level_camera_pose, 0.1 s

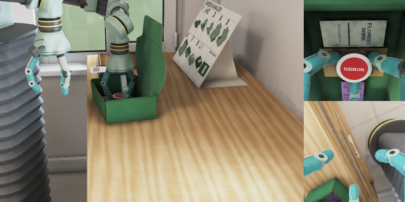R -259 404 1230, 0 100 0, -69 0 72, 74, tips 0 -45 147, 39 23 146, -39 22 147. L -104 540 1529, 0 100 0, 69 0 73, 48, tips 0 32 146, 29 -16 146, -27 -15 146. Base. Camera 1355, 0 34 94, 100 0 0
R435601557500600500431500572074t500500500i500500500m500500500 L474635632500600500569500573048t500500500i500500500m500500500 B500500500

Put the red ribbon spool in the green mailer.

Rm499500500 L474636632500600500569500573034t500491497i488509495m511505496
